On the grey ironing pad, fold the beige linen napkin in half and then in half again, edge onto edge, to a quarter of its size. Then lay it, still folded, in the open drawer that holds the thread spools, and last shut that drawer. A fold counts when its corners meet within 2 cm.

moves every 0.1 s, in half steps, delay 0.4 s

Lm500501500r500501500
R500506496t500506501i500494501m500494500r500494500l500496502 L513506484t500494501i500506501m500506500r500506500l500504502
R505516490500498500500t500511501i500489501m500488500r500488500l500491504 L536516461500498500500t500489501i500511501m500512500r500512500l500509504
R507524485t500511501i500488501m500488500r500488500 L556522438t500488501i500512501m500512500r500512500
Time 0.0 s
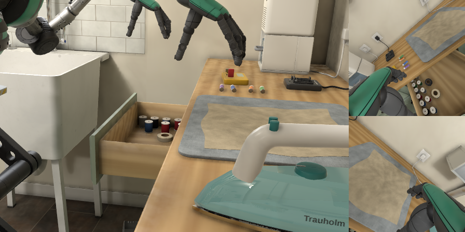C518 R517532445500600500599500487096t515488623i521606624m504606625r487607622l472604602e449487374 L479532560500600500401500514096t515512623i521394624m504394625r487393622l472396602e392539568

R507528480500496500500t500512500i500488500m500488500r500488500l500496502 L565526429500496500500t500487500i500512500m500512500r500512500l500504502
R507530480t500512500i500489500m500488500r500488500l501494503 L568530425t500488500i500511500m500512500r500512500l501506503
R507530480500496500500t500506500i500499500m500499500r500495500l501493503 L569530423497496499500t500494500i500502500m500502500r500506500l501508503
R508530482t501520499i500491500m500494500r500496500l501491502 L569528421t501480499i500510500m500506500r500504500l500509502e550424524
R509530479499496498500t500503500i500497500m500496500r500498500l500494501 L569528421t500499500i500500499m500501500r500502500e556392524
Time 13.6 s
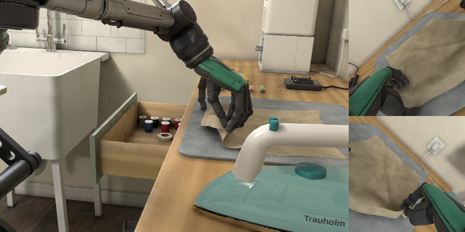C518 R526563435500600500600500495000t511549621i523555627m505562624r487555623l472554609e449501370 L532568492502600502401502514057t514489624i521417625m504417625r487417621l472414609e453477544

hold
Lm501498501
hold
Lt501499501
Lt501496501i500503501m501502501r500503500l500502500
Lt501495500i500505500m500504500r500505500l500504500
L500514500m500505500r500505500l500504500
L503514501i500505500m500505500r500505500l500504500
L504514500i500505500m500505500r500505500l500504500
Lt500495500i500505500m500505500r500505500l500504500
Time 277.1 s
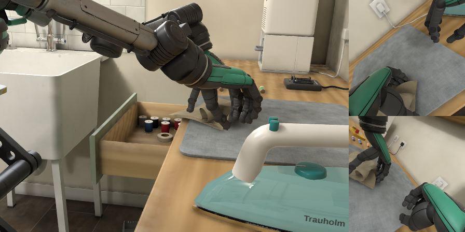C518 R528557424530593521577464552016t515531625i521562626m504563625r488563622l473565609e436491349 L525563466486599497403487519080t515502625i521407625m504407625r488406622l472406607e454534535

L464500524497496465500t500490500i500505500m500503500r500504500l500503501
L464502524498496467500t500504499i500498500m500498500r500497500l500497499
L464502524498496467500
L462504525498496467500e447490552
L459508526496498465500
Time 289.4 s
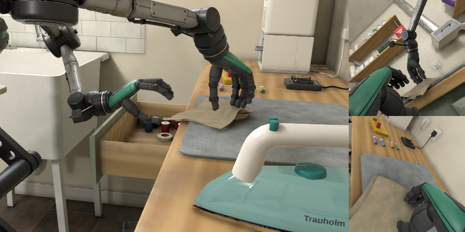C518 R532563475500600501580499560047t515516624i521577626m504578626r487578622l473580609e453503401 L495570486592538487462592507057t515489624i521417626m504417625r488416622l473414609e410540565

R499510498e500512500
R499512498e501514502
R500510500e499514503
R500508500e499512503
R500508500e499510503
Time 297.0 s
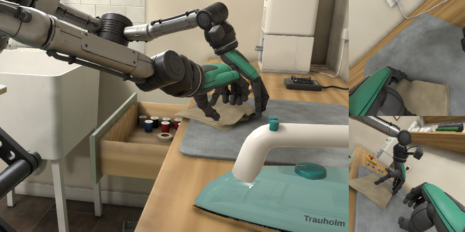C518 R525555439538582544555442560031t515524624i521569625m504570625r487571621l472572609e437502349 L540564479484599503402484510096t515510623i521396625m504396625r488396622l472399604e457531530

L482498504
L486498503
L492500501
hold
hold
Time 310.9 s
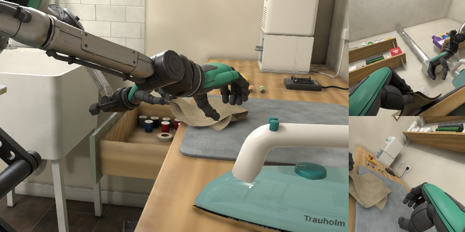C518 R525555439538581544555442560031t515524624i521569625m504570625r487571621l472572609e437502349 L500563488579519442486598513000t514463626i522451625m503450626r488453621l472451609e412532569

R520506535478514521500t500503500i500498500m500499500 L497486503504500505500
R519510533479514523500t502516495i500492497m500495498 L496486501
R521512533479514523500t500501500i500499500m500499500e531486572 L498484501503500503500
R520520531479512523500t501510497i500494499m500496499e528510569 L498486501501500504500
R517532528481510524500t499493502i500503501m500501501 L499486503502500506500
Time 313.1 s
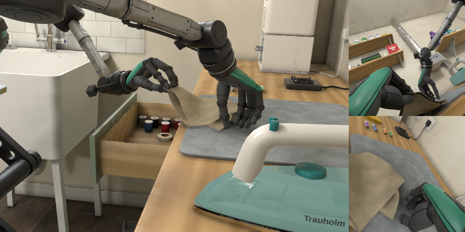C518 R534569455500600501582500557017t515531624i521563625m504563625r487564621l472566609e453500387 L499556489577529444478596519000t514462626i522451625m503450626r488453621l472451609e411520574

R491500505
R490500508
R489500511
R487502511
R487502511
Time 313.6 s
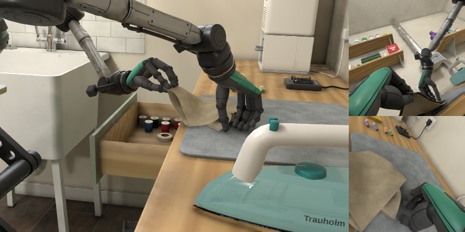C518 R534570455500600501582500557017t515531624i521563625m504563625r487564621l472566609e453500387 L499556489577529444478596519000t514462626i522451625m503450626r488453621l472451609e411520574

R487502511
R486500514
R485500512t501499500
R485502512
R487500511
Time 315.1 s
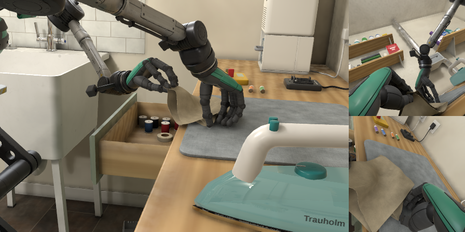C518 R525570462500600501582500557018t514530625i521563625m504563625r487564621l472566609e453496387 L499556489577529444478596519000t514462626i522451625m503450626r488453621l472451609e411520574

R489500504
R488500507
R488500507
R488500507
R487500505
R489500504
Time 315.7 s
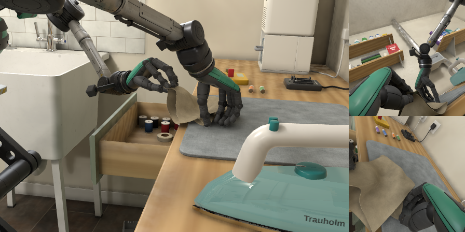C518 R524570463500600501582500557017t515530624i521563625m504563625r487564621l472566609e453496387 L499556489577529444478596519000t514462626i522451625m503450626r488453621l472451609e411520574

R493500503
Rt500499500
hold
R500500500
Rt499500500
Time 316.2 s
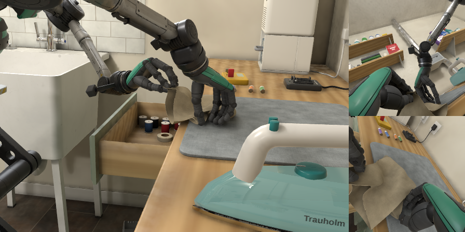C518 R521570464500600501582500557017t516530624i521563625m504563625r487564621l472566609e453494386 L499556489577529444478596519000t514462626i522451625m503450626r488453621l472451609e411520574

hold
R505492496 L497502503
R515482488 L495504508
R517464487502500495500 L492508514501502502500
R511448496507498489500 L492508518
R505440509510496486500 L489510521503502503500
R503442520513498482500 L487512522
R503460535513498482500 L488514519
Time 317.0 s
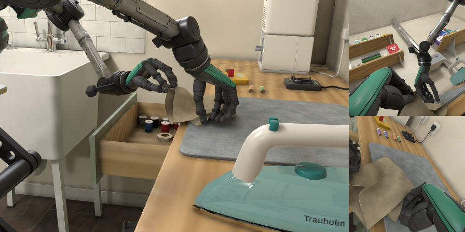C518 R522569464500600501582500557018t515530624i521563625m504563625r487564621l472566609e452494386 L498556490577529444478596519000t514462626i522451625m503450626r488453621l472451609e411520574

R502484551511498485500 L492516518501500502500
R502502561511498485500 L492518514501502504500
R503508565511500485500 L493520511503502503500
R502508561511500485500 L493520509503502503500
R501506555511500485500 L494518507
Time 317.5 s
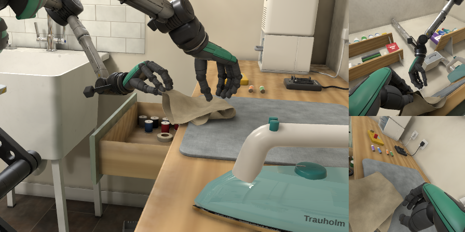C518 R524556468513599510580483558018t515530624i521563625m504563625r487564621l472566609e451488382 L495560495576532443476595521000t514462626i522451625m503450626r488453621l472451609e410516575

R502506546510498488500 L496516506501502502500
R501506538507498491500 L497514503501502502500
R503502525504500494500 L497508503501500502500
hold
R501500502
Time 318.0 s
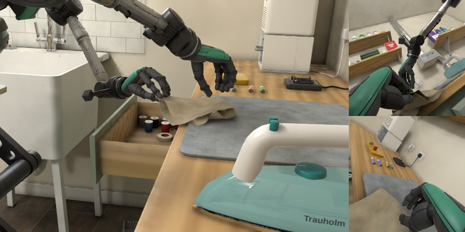C518 R525557484525595520576468557018t515530624i521563625m504563625r487564621l472566609e453494390 L493565498574535443474594523000t514462626i522451625m503449626r488453621l472451609e410515575

hold
L500500500
hold
R499502498
R499514498
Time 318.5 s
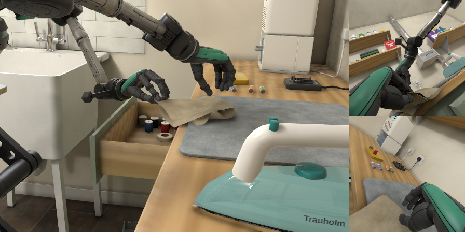C518 R525558489528593522575464556018t515530624i521563625m504563625r487564621l472566609e453498394 L493566498574536443473593524000t514462626i522451625m503449626r488453621l472451609e410516575

R499526498
R500534500
R500532500
R498526501
R500518500e497522497
R502510499e499522498 L504500499
R507504497e499518498 L508500499
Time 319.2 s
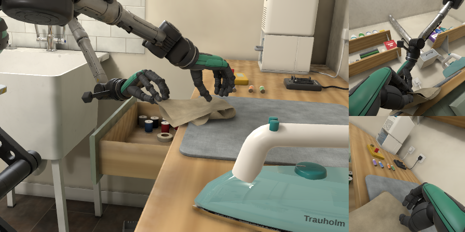C518 R525563489528593522575464556018t515530624i521563625m504563625r487564621l472566609e453501394 L493567498574536443473593524000t514462626i522451625m503449626r488453621l472451609e410516575

R514500497e499512503 L513500500
R518498497e498510507 L516498498
R521500499e497510510 L520500497
R523502498e499510513 L523500498
R525500497e502508516 L525500497
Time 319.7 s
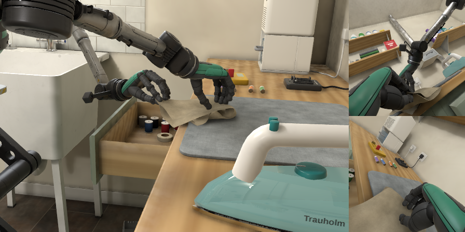C518 R526567489528593522574464556018t515530624i521563625m504563625r487564621l472566609e453507394 L494567498574536443473593524000t514462626i522451625m503449626r488453621l472451609e410517575

R525502497e499508515 L524500495e513506495
R525502497e499510515 L524500495e524498495
R525500499e498510518 L523500498e528492494
R523502498e498512518 L521502499e528492494
R521500499e498510518 L520500497e526492495
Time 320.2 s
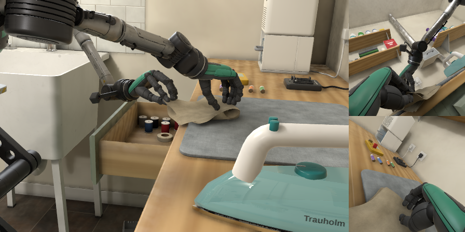C518 R532567488528593522574464556017t515530624i521563625m504563625r487564621l472566609e453509397 L499567498574536443473593524000t514462626i522451625m503449626r488453621l472451609e411520574

R518500497e497510516 L518500497503502501500e522492496
R515502499e498510511 L514500497e518494496
R508500499e498506507 L508500499500500500500
Re501504502 L502500499
R502498499
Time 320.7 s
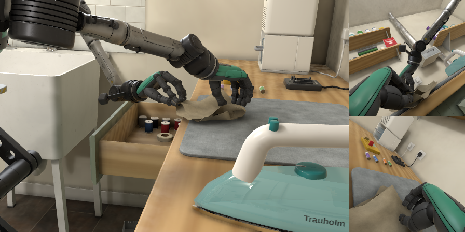C518 R538567488528593522574464556018t515530624i521563625m504563625r487564621l472566609e452511401 L505567497574535443473594523000t514462626i522451625m503449626r488453621l472451609e417519572

hold
hold
hold
hold
hold
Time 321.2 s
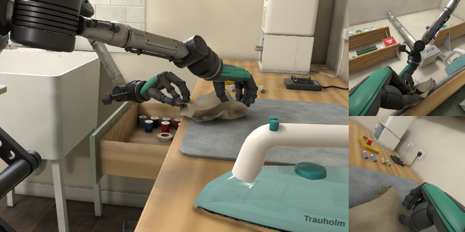C518 R540567488529593523574464556017t515530624i521563625m504563625r487564621l472566609e452512402 L507567497574536443473593524000t514462626i522451625m503449626r488453621l472451609e420518572

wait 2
L500500500
L502498499
L506498500e512492498
L510496498e518490496
L512496498e519488495
L512498498e518490496
L512496498e519488495
Rt500501500 L510498498e518486496
L510498498e521486492
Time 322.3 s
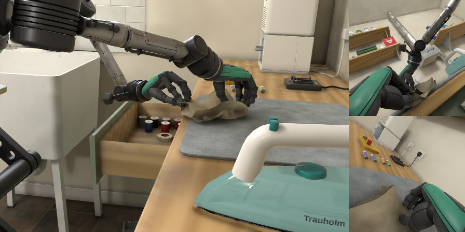C518 R540567488529593523574463556017t515530624i521563625m504563625r487564621l472566609e452512403 L508566497574535443473593524000t514462626i522451625m503449626r488453621l472451609e422517571

L513500500e522486492
Rt500499500 L513500500e524486491
Rt500499500 L512502498501502502500e524482491
L513500500e527482488
L511498502502500499500e527476488
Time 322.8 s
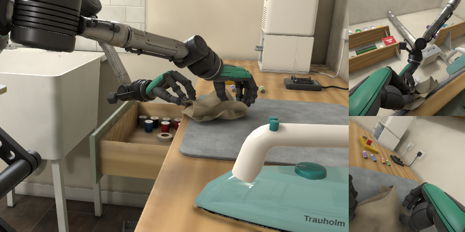C518 R540567488529593523574463556017t515531624i521563625m504563625r487564621l472566609e452512403 L511566497574536443473593523000t514462626i522451625m503449626r488453621l472451609e427514570

L509500501e529478485
L506500500e523484487
L504502500e515492490
L501506502
L500506500
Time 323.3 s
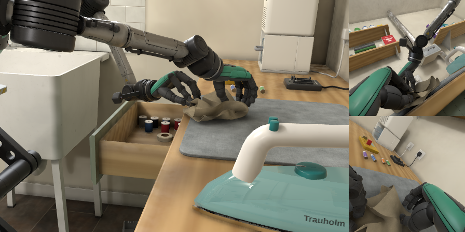C518 R540567488529593523574463556017t515531624i521563625m504563625r487564621l472566609e452512403 L514566497573536442473593524000t514462626i522451625m503449626r488453621l472451609e434510567

L499508498
L502506499
L500500500
L500498500
hold
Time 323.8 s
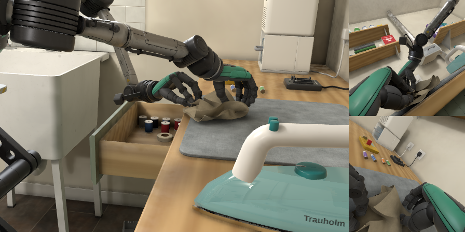C518 R540567488529593523574463556017t515530624i521563625m504563625r487564621l472566609e452512403 L515567497574536443473593524000t514462626i522451625m503449626r488453621l472451609e437508565

hold
hold
hold
hold
Lt502484494i499506497m501503497r499497501l499496501
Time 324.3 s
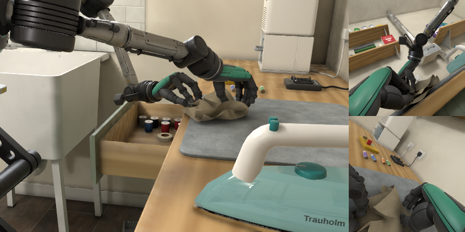C518 R540567488529593523574463556017t515530624i521563625m504563625r487564621l472566609e452512403 L515567497574536443473593524000t514462625i522451625m503449626r488453621l472451609e437508565

Lt501497498i499494501m501494499r499489501l499490501
Lt501508499i499487500m501488499r500486500l500487500
Lt501510499i499486499m501488499l501487500
Lt500510500m500491500r500492500l501492499
Lt500508500i500496500m500497500r500495500l500495500
Lt500508501
L500502500t500508501
Lt500509502
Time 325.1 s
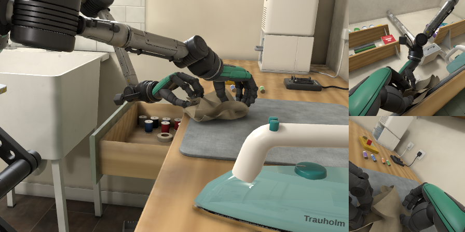C518 R540567488529593523574463556017t515530624i521563625m504563625r487564621l472566609e452512403 L515567497574536443473593524008t515464624i521442626m504440625r487441622l472440610e437508565

L500504500
Lt500503501i500502499r500504500l500504500
L502502499t500495499i500505498m500502499r500506500l500505500
L501500497t501490497i500507498m500503499
L501496497t501490497i500506499m500503499r500502500
L501496497t499508503i500495502m500498501r500495500l500495500
Lt499512504
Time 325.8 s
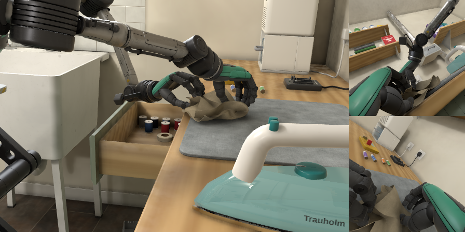C518 R540567488529593523574463556017t515530624i521563625m504563625r487564621l472566609e452512403 L515566497574535443474593524017t515467623i521436625m504435625r488435622l472434610e437508565

L502500499
L502502499
L500504500t500505501
Lt499506501
L500504500t499508501
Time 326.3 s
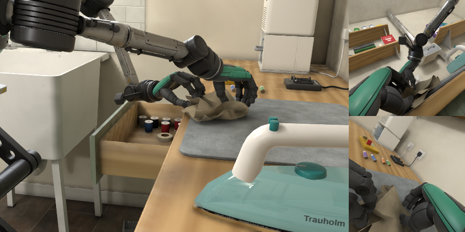C518 R540567488529593523574463556017t515530624i521563625m504563625r487564621l472566609e452512403 L516566496574536443473593524015t515466624i521437625m504436625r487436622l472434610e437508565

hold
Lt499509502
Lt499510502
Lt499511502
R500504500 L500506500t499511502
R500508500 Lt499512502
R502508499 Lt499513502
R506506498500502500500
R511506496500504500500 L500504500t499514502
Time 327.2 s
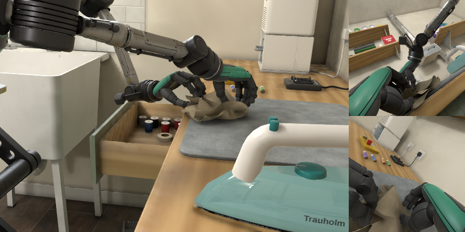C518 R540567488529593523574463556017t515530624i521563625m504563625r487564621l472566609e452512403 L516566496574535443474593524017t515467624i521435626m504435625r487435622l472433610e437508564

R516506496500506500500 Lt499514502
R519504495500508500500 Lt500514502
R519504495500508500500t498498501 Lt500514502
R521504494498508501500
R521502494498508501500t497498501 Lt500514502
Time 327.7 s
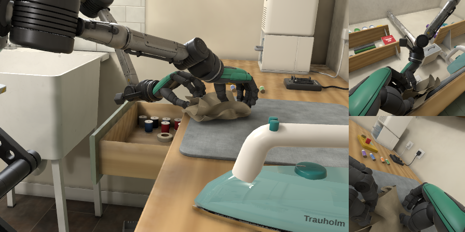C518 R540568487529593522575463555016t516531624i521563625m504563625r487564621l472566609e452513404 L516566496574535443474594524019t515469624i521435626m504435625r487435622l472433610e437508564

R519504495500506500500 Lt500514502
R519504495499506498500t496498500 Lt500514502
L500506500t500515502
hold
Rt496499500
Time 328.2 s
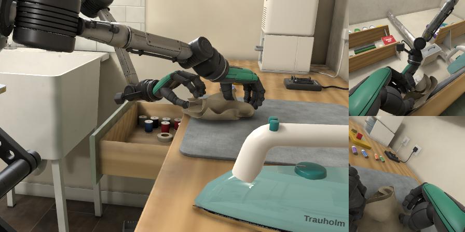C518 R545568486530593520579464549017t517531625i521563625m504563625r487564621l472566609e451513408 L516565496574535443474594524020t515470624i521435626m504435625r487435622l472433610e437508565

L501508502t500514501
Le509494495
Rt495499500 L501506502
hold
hold
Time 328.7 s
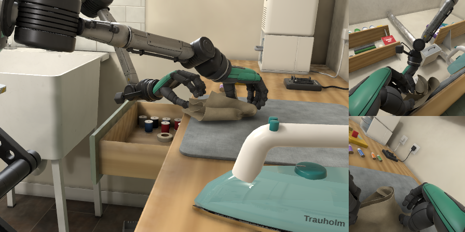C518 R546568486531593519580463548018t516530625i521563625m504563625r487564621l472566609e450514411 L516565496574535443474594524021t515471625i521435626m504435625r487435622l472433610e437508565

hold
Lt500512501
hold
L501506502
Rt496499499
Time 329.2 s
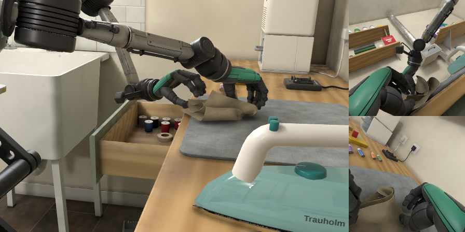C518 R546568486531593519580463548017t515530625i521563625m504563625r487564621l472566609e450514411 L516565496574535443474594524022t515472624i521435626m504435625r487435622l472433610e438507564

Lt500511502
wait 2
Rt497498501 Lt500510501
hold
R501496497
R499482496
R499462496t498499500 Lt500510501
R498442494 L500504500
R494438485t502501500e510474458
R492444467500496500500t503501500e507476440 Lt500509501
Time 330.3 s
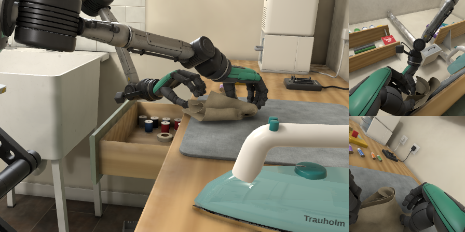C518 R546567486531593519580464548018t513530624i521563625m504563625r487564621l472566609e451514410 L516565496574535443474594524022t515472624i521435626m504435625r487435622l472433610e438507564

R487460449500494500500
R481478437500492500500
R476496430501492502500
R475500428501490502500 Lt500508502
R477500432501490502500
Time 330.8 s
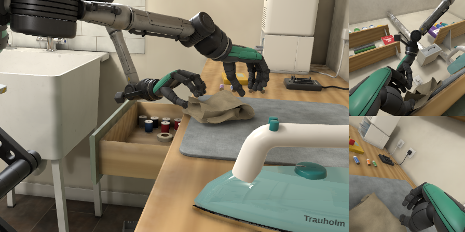C518 R545555482531593519579463549018t514530624i521563625m504563625r487564621l472566609e453507401 L516565496574535443474594524022t515472624i521435626m504435625r487435622l472433610e438507564

R478500436501492502500
R481500443501494502500 Lt500508501
R484502451500494500500
R490502467 Lt500507501
hold
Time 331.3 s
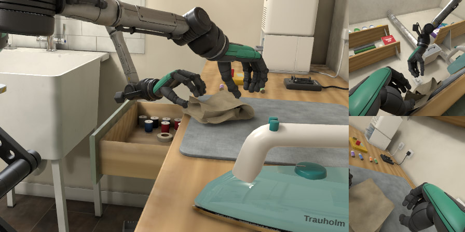C518 R539552464530593522575463555018t515530624i521563625m504563625r487564621l472566609e451504379 L516565496574535443474593524022t515472625i521435626m504435625r487435622l472433610e438506564

R499500498 Lt500507500
hold
hold
hold
L496504501t500498501i500506500m500505500r500506500l500506500
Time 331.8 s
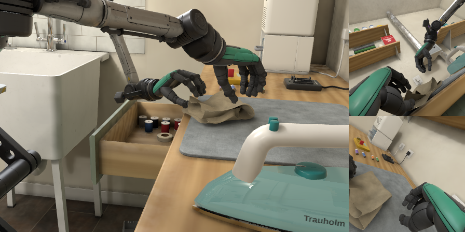C518 R536552455529593523573463557018t515530624i521563625m504563625r487564621l472566609e448503368 L516565496574535443474593524022t515472625i521435626m504435625r487435622l472433610e438506564

L494502502t500497500e491506505
Lt500496500i500506500m500505500r500506500l501507499e491506505
Lt500496500i500506500m500505500r500506500l501507499
L500498500t500496500i500506500m500505500r500506500l500506500
Lt500496500i500507500m500505500r500506500l500504500
Lt500495500i500507499m500505500r500506500l500505500
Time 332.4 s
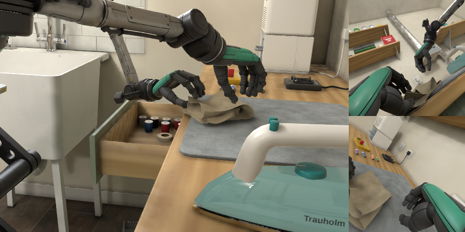C518 R536552455529593523573463557018t515530624i521563625m504563625r487564621l472566609e448503368 L515565496574536443473593524017t515470624i521438626m504438625r487438622l472436610e437507565

Li500507498m500505500r500506500l500505500
Lt500495500m500505500l500505500
L500496500t500493500m500506500r500503499
L504482500501500504500t500492498m500502499
L511464502505498507500t501483494i499510496m500505497
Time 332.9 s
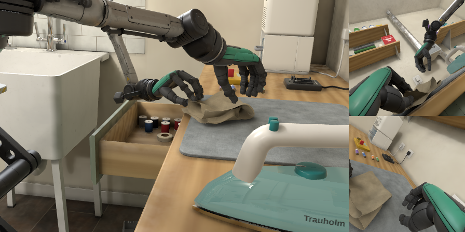C518 R536552455529593523573463557018t515530624i521563625m504563625r487564621l472566609e448503368 L515565497574536443473593524002t515464624i521448626m504446625r487448622l472446609e437507565

L516446503508496510500t502475490i498515494m501508495e468464523
L520438503511496513500t502474490i498516494e464462524
L529436502511496513500t502474489
L535442502509496512500
L535452502508496510500
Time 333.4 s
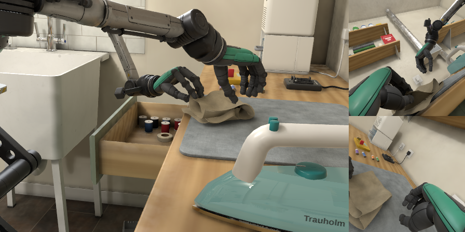C518 R536552455529593523573463557018t515530624i521563625m504563625r487564621l472566609e448503368 L516562497573538444471592525000t515463626i522449626m504449626r487453621l472451609e434505567

L532462501507496508500
L530466500505498509500e487504505
L532464501505498509500e485520506
L536462504505496509500e487526505
L536462504505496507500e494526500
